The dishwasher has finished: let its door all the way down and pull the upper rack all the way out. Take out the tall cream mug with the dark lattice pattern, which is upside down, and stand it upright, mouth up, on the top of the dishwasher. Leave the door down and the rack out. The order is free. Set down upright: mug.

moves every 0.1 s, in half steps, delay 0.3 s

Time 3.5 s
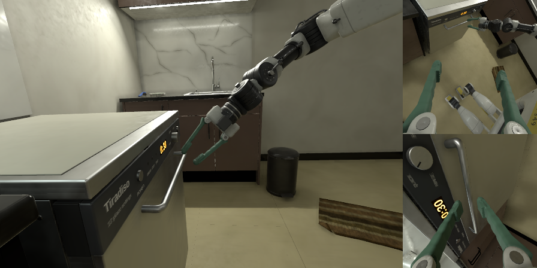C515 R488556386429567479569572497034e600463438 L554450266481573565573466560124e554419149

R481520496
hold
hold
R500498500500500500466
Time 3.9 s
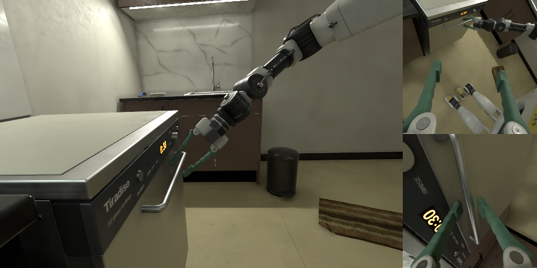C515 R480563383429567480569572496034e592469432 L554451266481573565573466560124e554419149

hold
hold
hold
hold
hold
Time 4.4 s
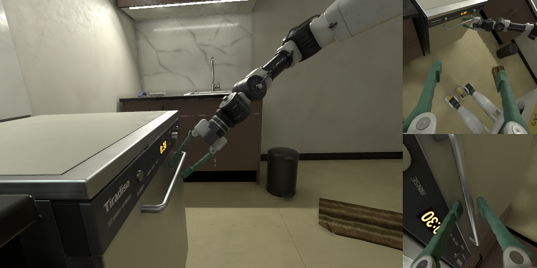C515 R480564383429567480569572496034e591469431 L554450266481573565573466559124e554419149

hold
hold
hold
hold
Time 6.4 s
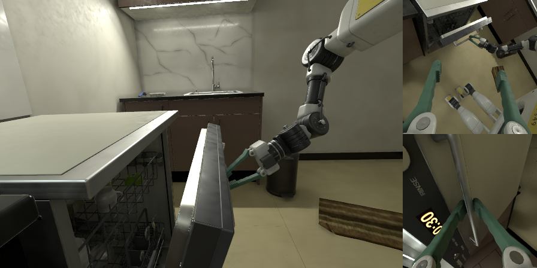C515 R517576381412544481546589497014e611482435 L554450266481573566573466559124e554419148

R521510499
hold
hold
hold
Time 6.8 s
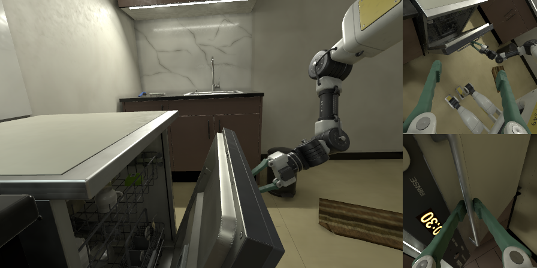C515 R527582380409537481538592498015e616491431 L554451266481573566573466559124e554419148

hold
hold
hold
hold
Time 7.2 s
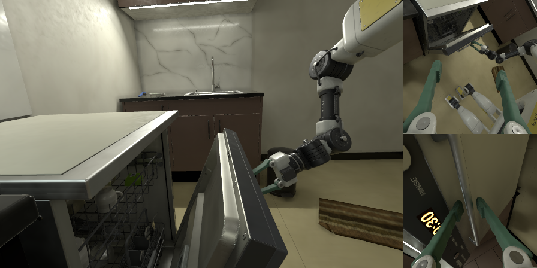C515 R528582380409538481539592498030e617491431 L554451266481573565573466559124e554419149

R500502500
hold
R500502500
hold
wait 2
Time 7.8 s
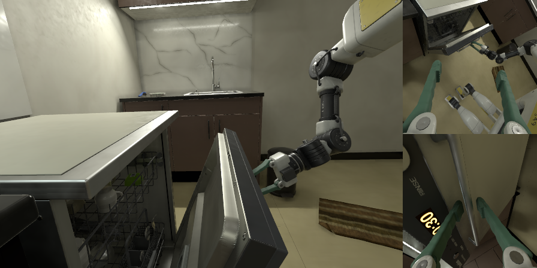C515 R528582380409538481539592498030e617491431 L554450266481573565573466559124e554419149

R516494502
R532484505501498497500
R551464510503496493500e520448535
R559440510505496490488
R551418505507494486500
R538404499508492483480
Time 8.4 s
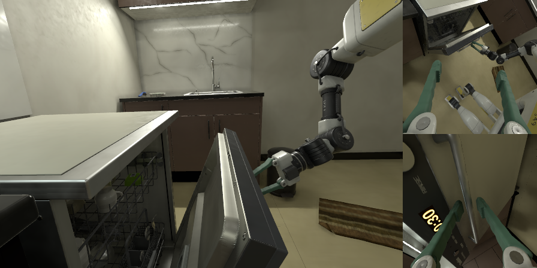C515 R531581381410539481540592498030e618489433 L554451266481573566573466559124e554419149

R514396500510492482500
R491396504511492484480
R457410507507492486500
R428426511504492488500
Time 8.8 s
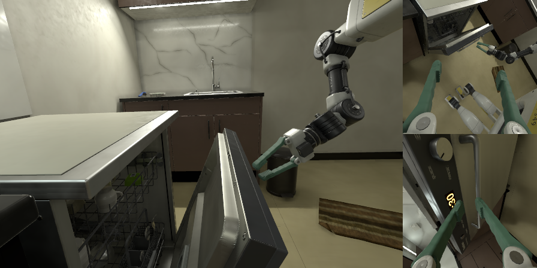C515 R542564382415549480549587505020e626470443 L554450266481573566573466559124e554419148

R408438516505494490500
R403448520505496490500
R403464520505496490500
R405486519507496488500
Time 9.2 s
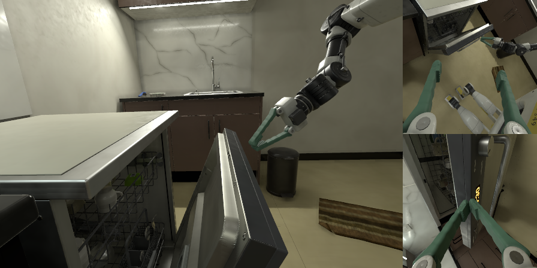C515 R537547383421558480557581512000e633452447 L554450266481573566573466559124e554419149

R419522514507494486500e424522485
R434556512507494486500e421526482
R453574509507496486500e429530479
R474580505509498487500e444532479
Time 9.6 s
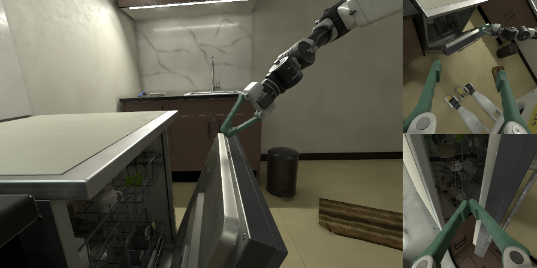C515 R514538387427565480563576517000e624452446 L554450266481573565573466560124e554419149

R513566501506500491500
R552554500503502493500
R575550499501504494500
R579542497501504497500
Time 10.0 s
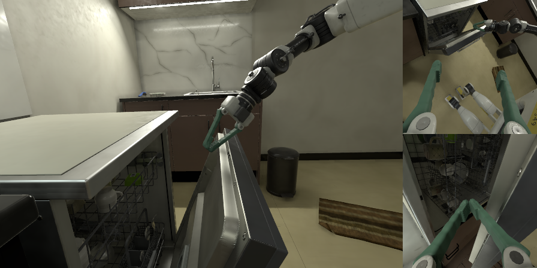C515 R503551389434573481569568523000e610458442 L554450266481573565573466560124e554418149

R586542497501506497500
R595548496500508496500
R598554494498508494500
R598556494500508493500
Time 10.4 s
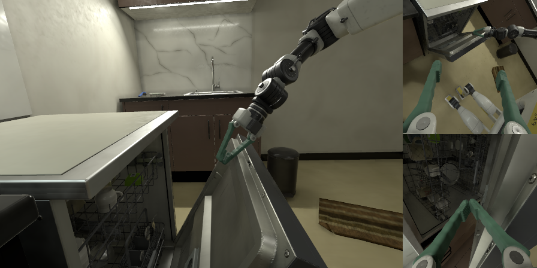C515 R515561389437576483573565523000e614460443 L554451266481573565573466560124e554419148

R595560496501508494500e516514499
R590564496500508496500
R588568496498508494500
R586572497500508493500
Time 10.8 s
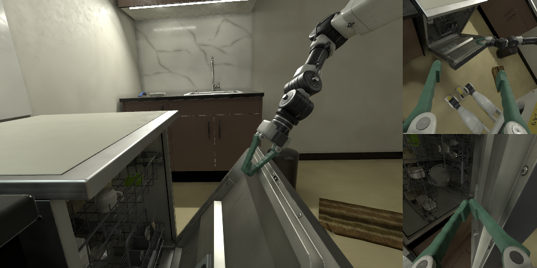C515 R536572388440579487577562518000e622462444 L554450266481573566573466559124e554419148

R583576496501508494500
R581578496500508496500
R578580495498508494500
R572582497500510493500e495556477
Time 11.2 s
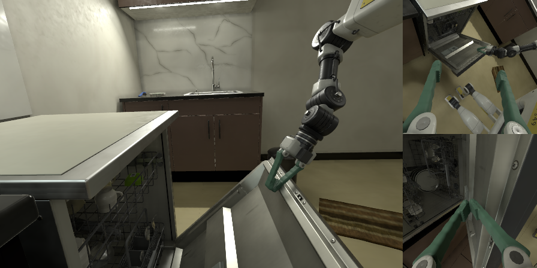C515 R555587387443581490580558514000e624467443 L554450266481573566573466559124e554419149

R564582497500508493500e494558473
R557578496500508496500e499556472
R545560500500506496500
R531540499501504497500
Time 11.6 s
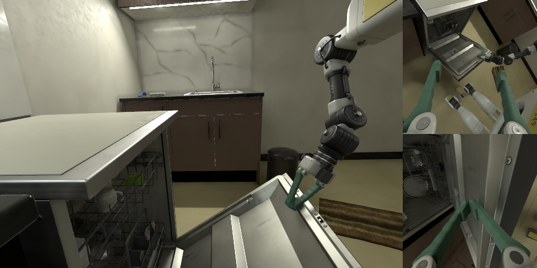C515 R571604386446584493583555508000e624479439 L554450266481573565573466559124e554419149

R514520500
hold
hold
hold
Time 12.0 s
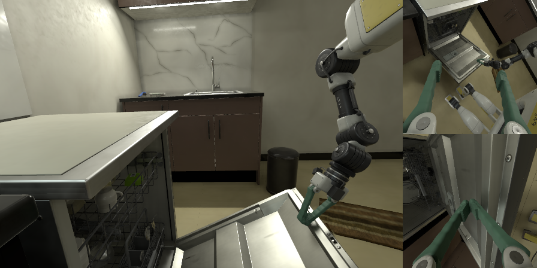C515 R580616386448585495585552505000e624488434 L554450266481573565573466559124e554419149

hold
hold
hold
hold
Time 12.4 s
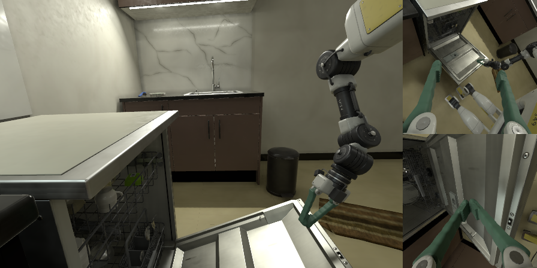C515 R582618386448585495585552504000e625489434 L554450266481573565573466559124e554419149

R483492499
R466482498499502503500
R441468497500502507500
R421458496501502509514
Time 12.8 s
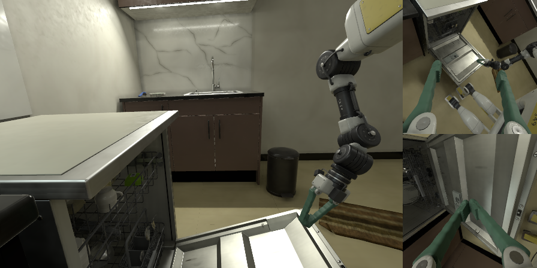C515 R582618386448585496585552504000e624489434 L554450266481573565573466559124e554419149

R405450497501502509509e474480507
R401448497500502512500e471480507
R399446498500502512500e474482505
R401446497500504512504e475484502
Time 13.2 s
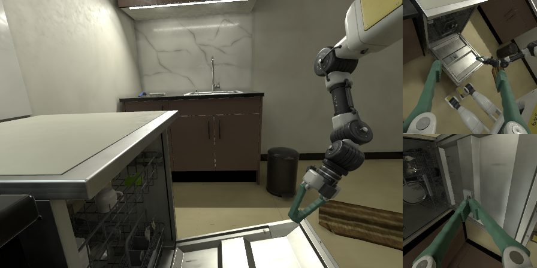C515 R570612385444583497583556503000e622487435 L554450266481573565573466559124e554419149

R401446497500504512500e474486500
R400448496500502512500e473488498
R401448497499502510500e472488497
R399446498500502512507e471490495
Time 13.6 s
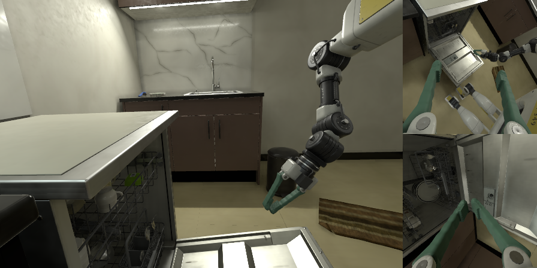C515 R548600385438578498578562502008e616483436 L554450266481573565573466560124e554419149

R399444498500504512500e468492495
R401446497500504512500e466494491
R400446496500502512500e465494489
R400446496500502512506e464494488
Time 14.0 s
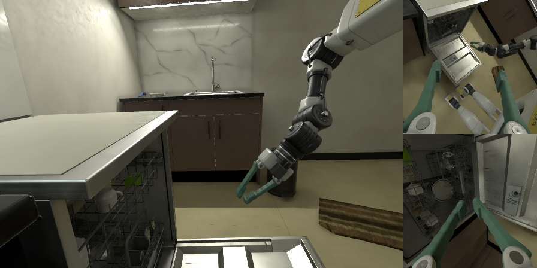C515 R527589384431573499573569501020e610480435 L554450266481573565573466560124e554419149

R401448497500502512500e462496486
R401446497500504512508e461498484
R401446497499504510500e459498481
R401446497499502510500e457498478
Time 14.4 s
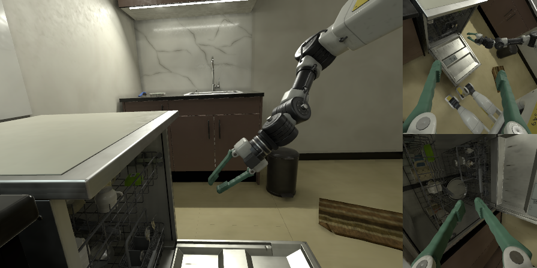C515 R505577384425566501566575499026e603479433 L554450266481573565573466560124e554419149

R401454497500502512500e455500474
R406468499501502509500e453506468
R409482499500502507500e453510464
R416498502500502507500e452514459
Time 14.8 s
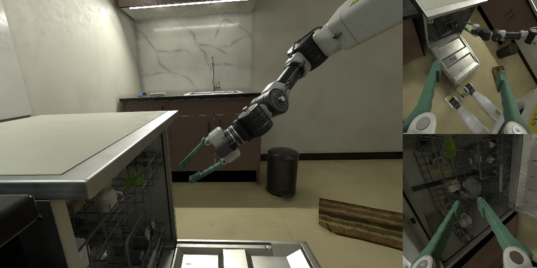C515 R483566383420560503560580498034e594478429 L554450266481573565573466560124e554418149

R426514500
R436522501
R444528502
R450532504
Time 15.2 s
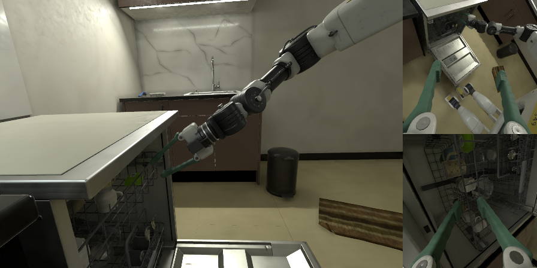C515 R464562383417555504555583497034e583480421 L554451266481573565573466560124e554419149

R458530501
R467522500
R484512501
R496504500
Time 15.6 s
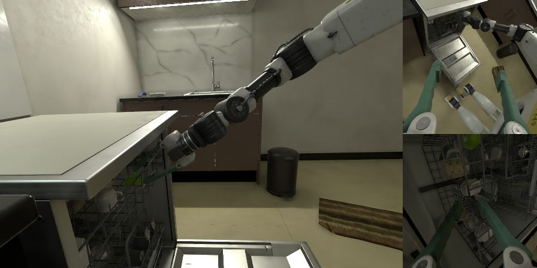C515 R451567384416555504555584497034e575485411 L554450266481573565573466560124e554419149

hold
R500500500500502500466
hold
R500500500500500500500
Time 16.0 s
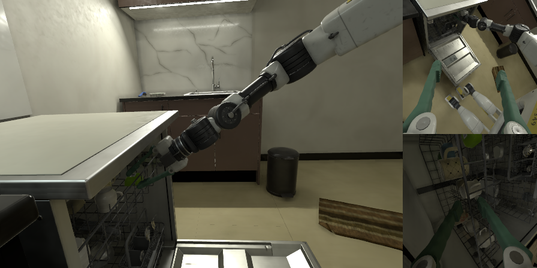C515 R446570384416555504555584497034e572487406 L554450266481573565573466560124e554419149

hold
hold
hold
hold
